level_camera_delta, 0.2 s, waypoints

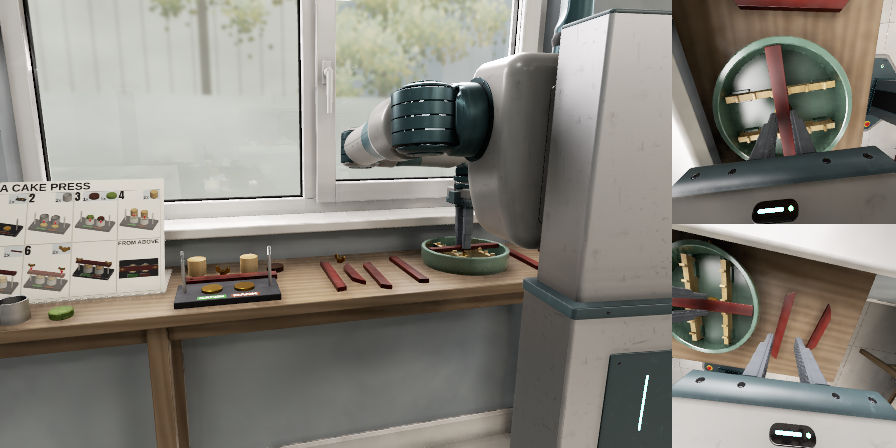R 577 264 1329, 0 100 0, 96 0 28, 39. L 378 343 1307, 1 100 -5, 30 -5 -95, 24. Base. Camera 401, 0 21 98, 100 0 0

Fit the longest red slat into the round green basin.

R500500500 L499502500505499502476 B500500500
